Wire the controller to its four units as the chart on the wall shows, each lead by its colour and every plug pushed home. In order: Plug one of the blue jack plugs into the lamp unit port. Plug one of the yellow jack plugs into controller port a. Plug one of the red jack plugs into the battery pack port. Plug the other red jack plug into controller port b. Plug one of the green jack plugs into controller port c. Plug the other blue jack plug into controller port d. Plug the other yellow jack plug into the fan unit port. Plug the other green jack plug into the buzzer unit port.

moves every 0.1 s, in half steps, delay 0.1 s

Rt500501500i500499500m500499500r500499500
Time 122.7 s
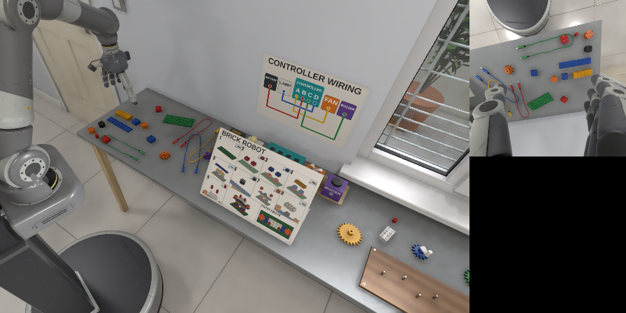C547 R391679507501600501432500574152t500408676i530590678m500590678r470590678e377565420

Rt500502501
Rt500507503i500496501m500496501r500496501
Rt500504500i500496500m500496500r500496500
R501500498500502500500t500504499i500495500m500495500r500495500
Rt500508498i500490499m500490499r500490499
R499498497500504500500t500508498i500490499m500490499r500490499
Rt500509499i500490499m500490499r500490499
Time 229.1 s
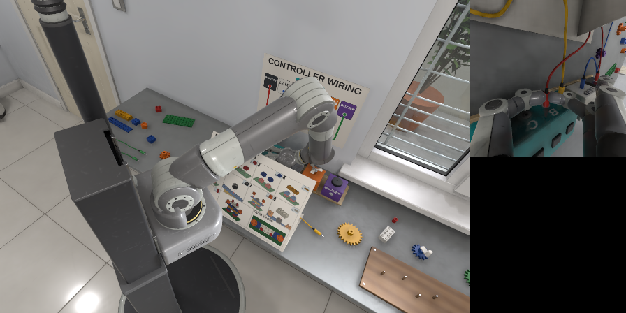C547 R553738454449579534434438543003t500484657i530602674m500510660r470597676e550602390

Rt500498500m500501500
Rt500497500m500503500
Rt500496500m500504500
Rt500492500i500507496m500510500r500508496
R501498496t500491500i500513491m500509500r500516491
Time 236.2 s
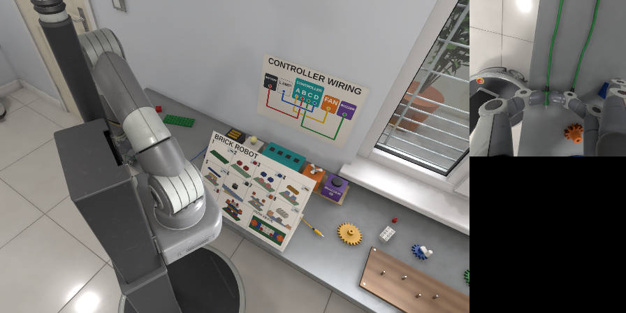C547 R398747471508598517539481590004t500484657i530616664m500511660r470620661e420592421

R501488503t500516490i500495503r500492506
R499480502r500492505
R500476500i500502498r500492505
R501470498r500493505
R501466498i500505497r500492505
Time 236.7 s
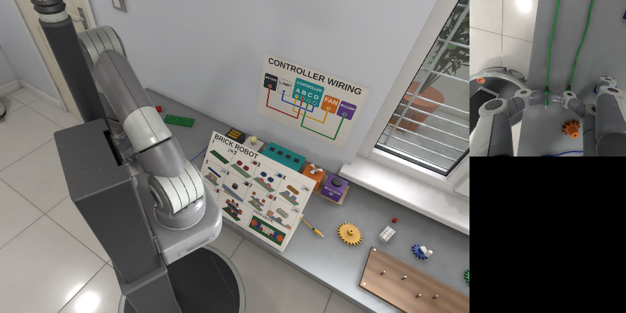C547 R398744471508598517539481590003t500484658i530603673m500510660r470607670e422589420

R501468498r500495503
R500472500r500501499
R500484500r500501499
Rr500499500
hold
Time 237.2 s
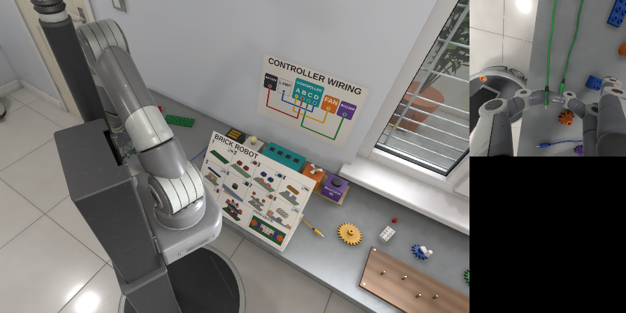C547 R398736471508598517539481590003t500484658i530608670m500510660r470603673e425584417

Rr500496502
hold
R494492504r500496502
R486484510498498499500
R474472519497498501500
R463460527496498501500
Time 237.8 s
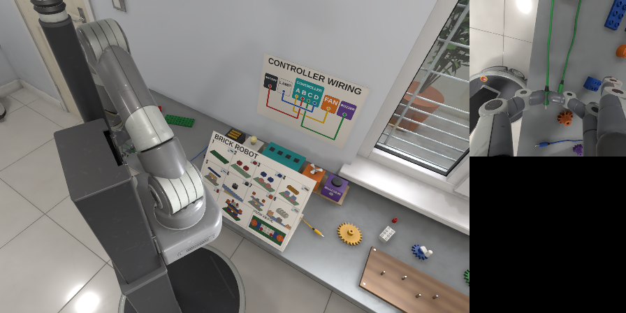C547 R396734472508598517539481590003t500484658i530608670m500510660r470597676e426584418

R450444533496496501500
R443434541495494502500
R440426545493494502500
R442424545493494502500
R446416545493492502500
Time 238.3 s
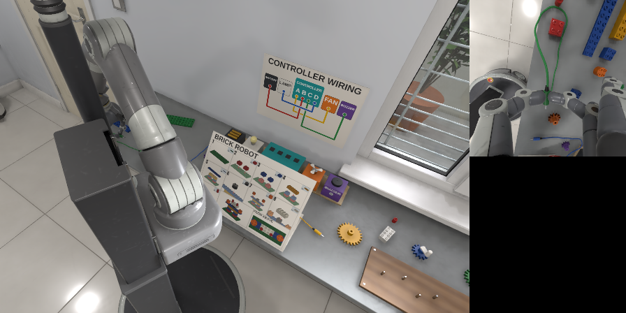C547 R383719481506599512536486592003t500484658i530608670m500510660r470597676e429584420

R459408545492492504500
R481402542492490504500
R503398535493488502500
R527394524493488502500
R547392510493488502500
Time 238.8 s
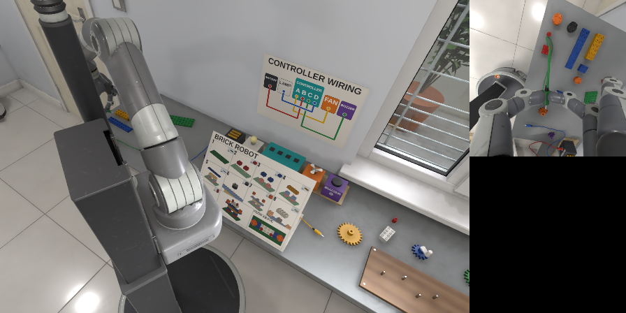C547 R374693493503600506527493596003t500484658i530608670m500510661r470597676e433583422

R563392495493488502500
R569392480496486501500
R576392472496486499500
R578392470496488499500
R580396473496488499500
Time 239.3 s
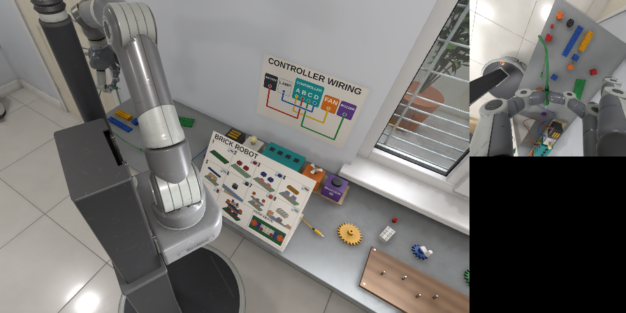C547 R391663491501600502515497599003t500484658i530608670m500510661r470597676e447570412

R577402474496486499500
R567418477496488499500
R555436481496492499500
R538456488497494497500
R522472493
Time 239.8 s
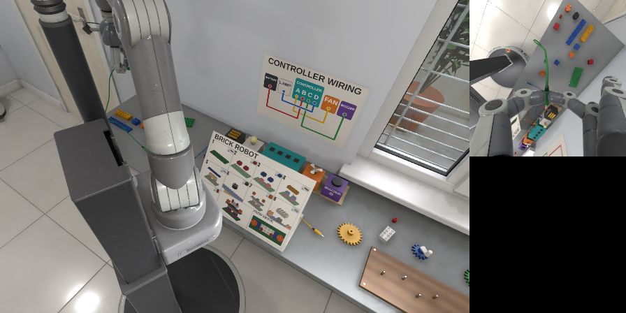C547 R410639484500600501504499600003t500484658i530608670m500510661r470597676e458561398

R510488497
R504498499498500499500
hold
hold
R503492499
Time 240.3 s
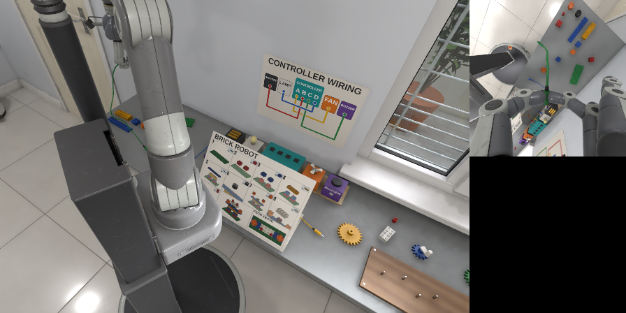C547 R413635483501600500502500600003t500484658i530608670m500510661r470597676e459561397

R507480498500498500500
R517462500500496500500
R525446502500494500500
R534430501500492500500
R540422499500492500500
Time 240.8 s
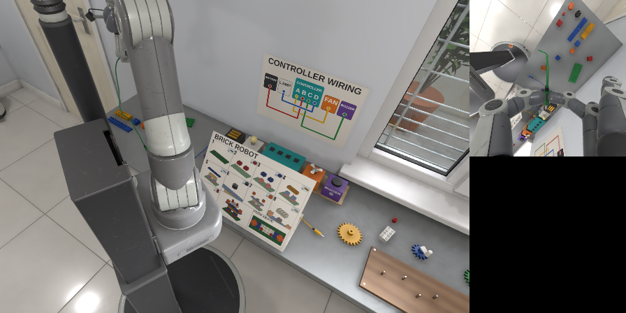C547 R416627483501600500499500600003t500484658i530608670m500510661r470597676e460560396

R549426498500490500500
R557440501498490499500
R567460502498490499500
R576476501499488497500
R588486497499488497500
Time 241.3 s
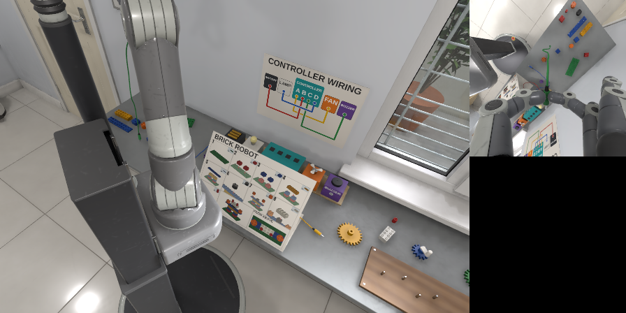C547 R433609484501600500489500599003t500484658i530608670m500510661r470597676e464559392

R599492497500490500500
R612498495500490500500
R622500490498488499500
R629500484498488499500
R636498480501490498500
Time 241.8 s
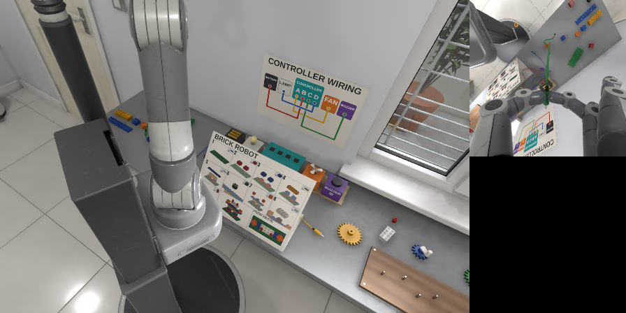C547 R459608483501600500479500598003t500484658i530608670m500510661r470597676e469557387

R641498473501490498500
R643500468500488500500
R642502463498488499500
R641500456499490497500
R641498450499490497500
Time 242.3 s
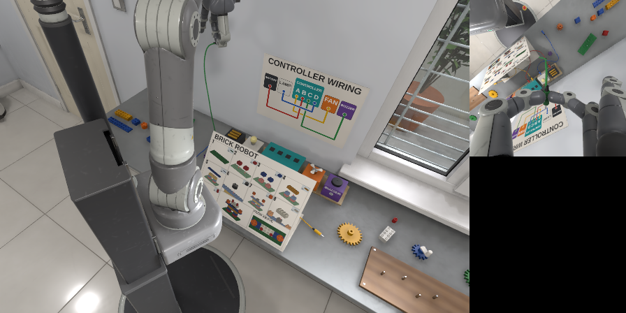C547 R498608475501600500468500595003t500484658i530608670m500510661r470597676e475556381

R640498445501488498500
R639500443501488496500
R638500440502490494500
R635500437505490493500
R635500435506488489500
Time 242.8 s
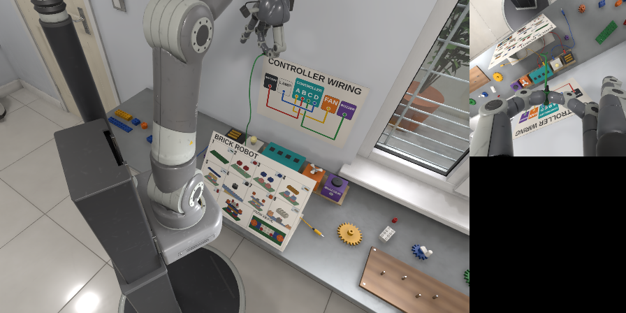C547 R536608460502600502458499591003t500484658i530608670m500510661r470597676e480556379

R634500433508488484500
R635498431509490480500
R630500431509490480500
R629500435507490479500
R628500437504490476500
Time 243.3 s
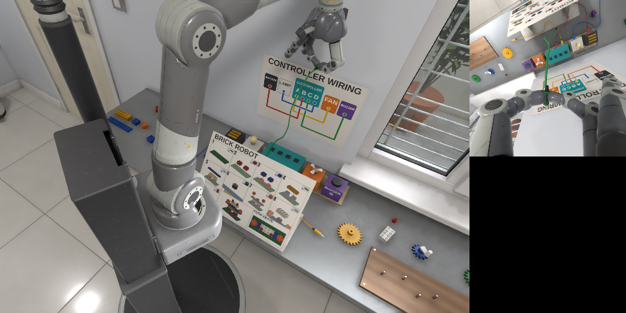C547 R574608442515598510448499585003t500484658i530608670m500510661r470597676e485556378

R631498436502490475500e528508512
R635500437500490475500
R636500440500490475500
R633500443499492474500
R625498446499492474500
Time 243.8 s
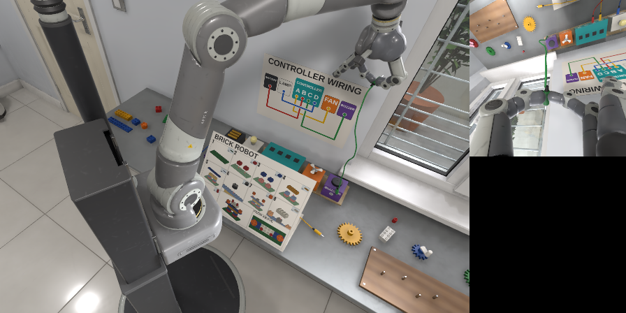C547 R611608424533593514440509580003t500484658i530608670m500510661r470597676e496560381

R617496456497490473500
R609496462497490473500
R594500467497492473500
R580502473496492475500
R559506483497492480500
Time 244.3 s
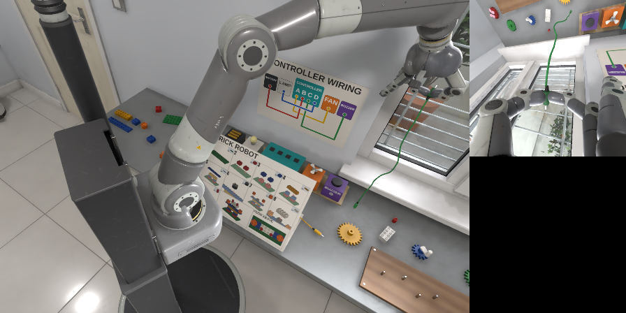C547 R642607412551585515437525574003t500484658i530608670m500510661r470597676e511565383

R541514493496492486500
R513530507496490494500
R487550519495488502500
R460572528494490511500
R441588536494490517500
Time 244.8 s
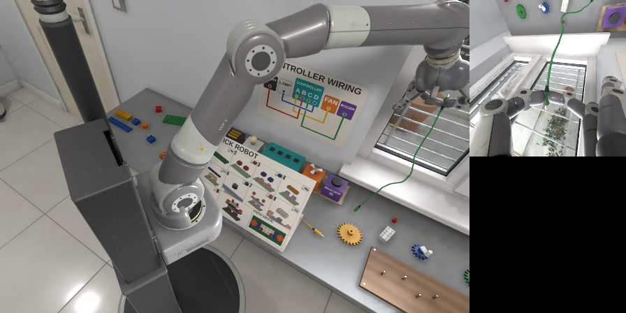C547 R650614410556581516433533566003t500484658i530608670m500510661r470597676e514567382

R427598544495490520500e476492513
R418604545496492522500e479494516
R415604542501494528500
R418600535504496531500
R420596527506496532500
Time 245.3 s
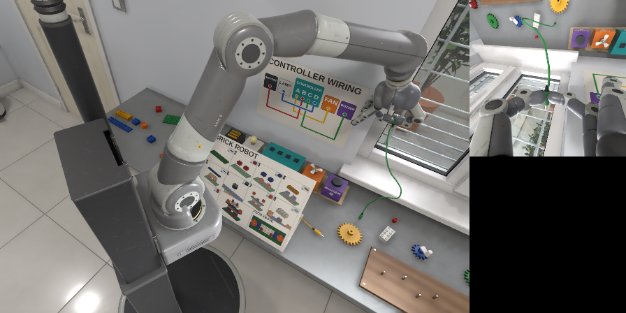C547 R630641421539591517423522560003t500484658i530608670m500510661r470597676e508565385

R424592524507496534500
R426590523507498534500
R428590523507498534500
R426590523508496532500
R428590519510496533500
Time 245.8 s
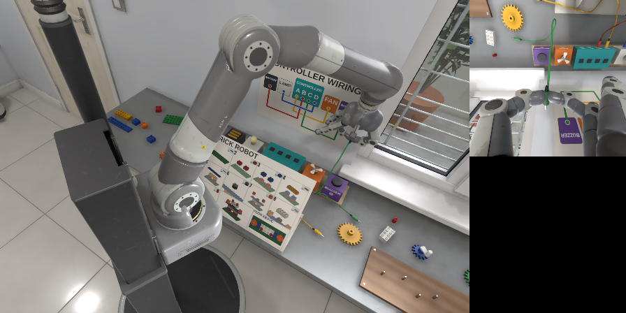C547 R608667428510597523419494558003t500484658i530608670m500510661r470597676e512567386

R429590520508496532500e537526515
R431592522508494532500e541530521
R428596523508494531500
R428594517508494531500
R428594513508492531500e560546498
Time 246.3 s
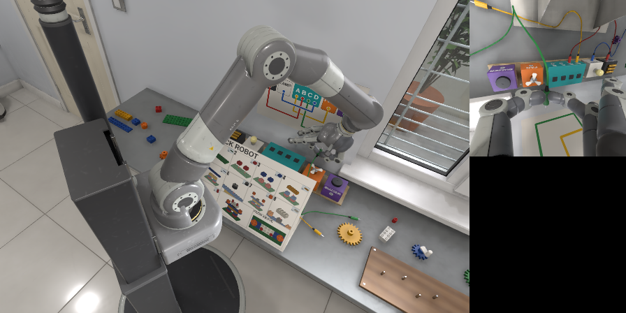C547 R588693435480593530422466553003t500484658i530608670m500510661r470597676e523574390

R430594513508492531500e573552475
R428594513507494528500e577556455
R428590513507494524500e574558447
R437584512505496517500e563558459
R449580512502498511500e554558468
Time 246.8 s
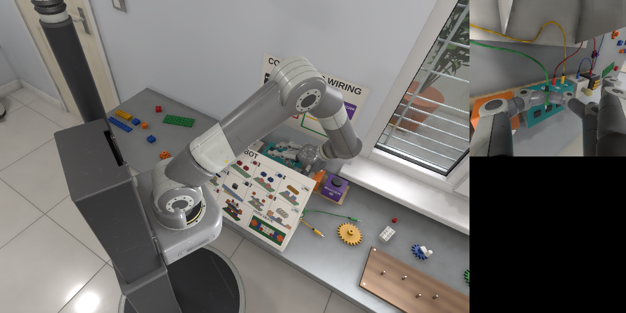C547 R567719439454582533431443545003t500484658i530608670m500510661r470597676e541588383

R464568511502498505500
R478554509
R490538511
R496528511
R503516510
